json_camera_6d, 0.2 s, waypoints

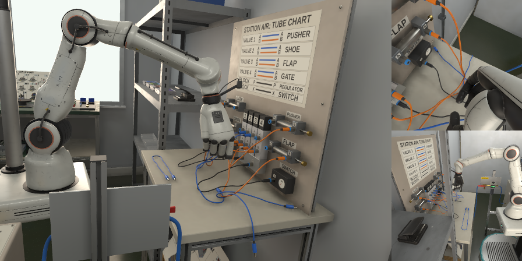R 93 78 1003, 0 70 71, 24 69 -68, 10, tips 25 44 155, 25 90 157, 9 62 105, -14 58 93, -31 56 84. Base. Camera 1311, 8 -97 -24
{"arm": {"position": [0.093, 0.078, 1.003], "rotation": [0.971, -0.171, 0.168, 0.240, 0.691, -0.682], "gripper": 0.010, "thumb": [0.025, 0.044, 0.155], "index": [0.025, 0.090, 0.157], "middle": [0.009, 0.062, 0.105], "ring": [-0.014, 0.058, 0.093], "little": [-0.031, 0.056, 0.084]}, "base": [0.000, 0.000, 0.000]}

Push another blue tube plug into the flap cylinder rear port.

{"arm": {"position": [0.077, 0.116, 0.974], "rotation": [0.962, -0.174, 0.209, 0.271, 0.649, -0.711], "gripper": 0.010, "thumb": [0.025, 0.044, 0.155], "index": [0.025, 0.089, 0.156], "middle": [0.009, 0.062, 0.105], "ring": [-0.014, 0.057, 0.094], "little": [-0.030, 0.055, 0.084]}, "base": [0.000, 0.000, 0.000]}
